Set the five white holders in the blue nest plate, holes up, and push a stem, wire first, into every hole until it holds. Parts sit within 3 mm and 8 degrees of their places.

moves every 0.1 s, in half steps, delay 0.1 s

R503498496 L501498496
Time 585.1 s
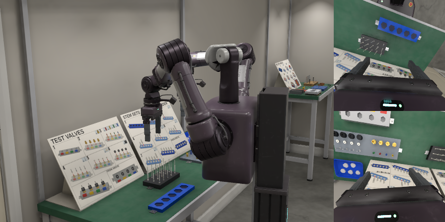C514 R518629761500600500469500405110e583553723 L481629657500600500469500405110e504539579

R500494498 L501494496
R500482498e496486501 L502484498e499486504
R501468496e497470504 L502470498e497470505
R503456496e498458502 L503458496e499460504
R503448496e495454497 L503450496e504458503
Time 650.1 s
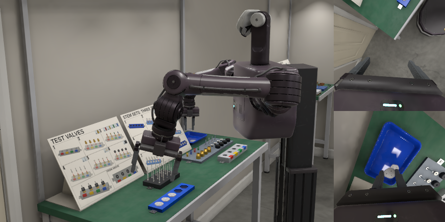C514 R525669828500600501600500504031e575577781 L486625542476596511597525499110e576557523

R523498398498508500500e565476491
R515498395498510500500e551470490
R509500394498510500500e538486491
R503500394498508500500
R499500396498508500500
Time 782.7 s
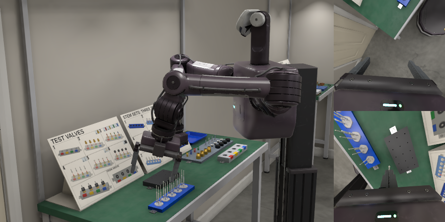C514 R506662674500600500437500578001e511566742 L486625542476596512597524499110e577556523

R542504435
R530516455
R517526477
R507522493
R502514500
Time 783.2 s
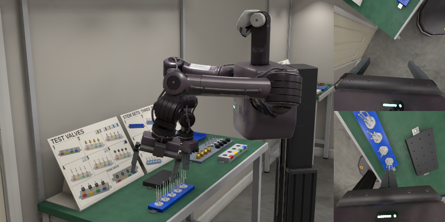C514 R514665659500600500437500578001e503568725 L486625542476596512597525499110e577557523

R502508502
hold
hold
hold
hold
hold
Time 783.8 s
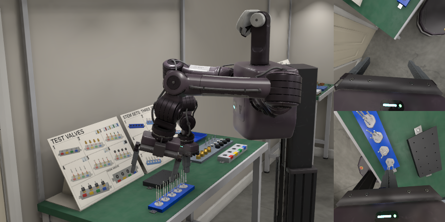C514 R515668659500600500437500578001e503569725 L486625542476596512597525499110e577557523

hold
R499498504
hold
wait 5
R502502502
R502504502
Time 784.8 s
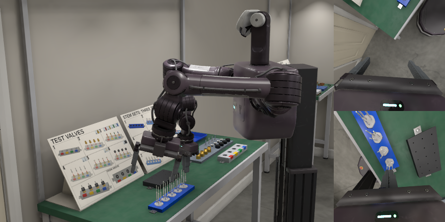C514 R514668659500600500437500578001e503569725 L486625542476596512597524499110e577557523

R502504502
R502504502
R502504502
R502504502
hold
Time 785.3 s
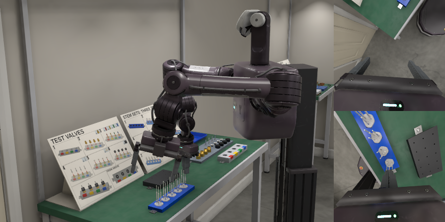C514 R514669659500600500437500578001e503570725 L486625542476596512597524499110e577557523

hold
hold
R502506502
R502512502
R502512500
R502514502
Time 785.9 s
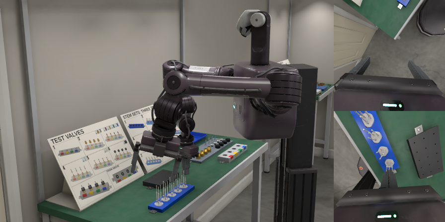C514 R514670659500600500437500578001e503571725 L486625542476596512597525499110e577557523

R502514502
hold
hold
R502506502500500500510
R502500502500500500511
R502500502
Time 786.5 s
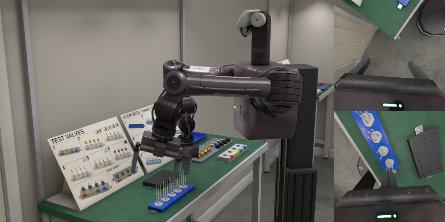C514 R514671659500600500437500578001e503571725 L486625542476596512597525499110e576557523

hold
hold
hold
hold
R502496502
R502482502
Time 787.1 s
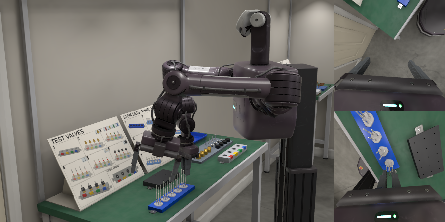C514 R514671659500600500437500578012e503571725 L486625542476596512597525499110e577557523

R502464500
R500444500e507456504
R496430501500500500538e514430503
R483418503e520426510
R469414504e526426511
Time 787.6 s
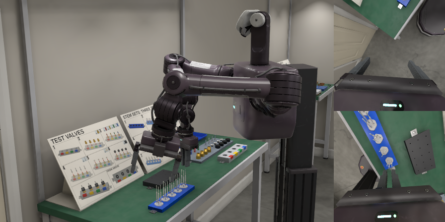C514 R514659659499600500437500577012e505561726 L486625542476596512597524499110e577557523

R450430504e524440511
R438452504
R444470505
R456480503
R477490503
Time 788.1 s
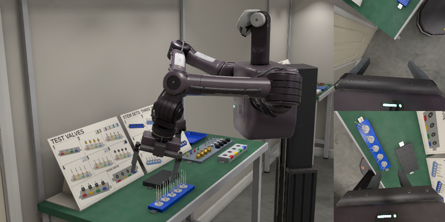C514 R500642659500600500437500577050e510548729 L486625542476596512597524499110e577557523

hold
hold
hold
hold
hold
